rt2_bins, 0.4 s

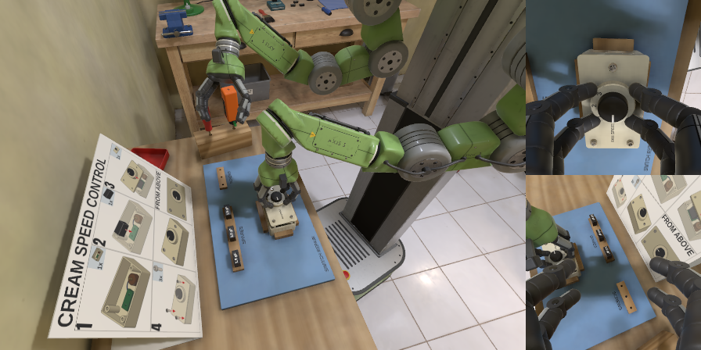R 493 -217 250, 43 56 -71, 79 -61 0, 74, tips 18 -45 146, 18 45 147, -18 46 147, -18 -45 146. L 443 -31 82, 0 0 -100, -96 28 0, 30, tips 19 22 146, 18 -24 146, -18 -21 146, -18 20 146. Base. Camera 669 302 655, -31 -56 -77, -86 50 -2

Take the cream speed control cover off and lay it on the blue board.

0 128 128 128 128 128 128 104 128 128 128 128 128 128 128 128 128 128 128 128 132 135 136 128 128 128 224 128 128 128 128 129 128 128 128 128 128 128 128 128 128 128
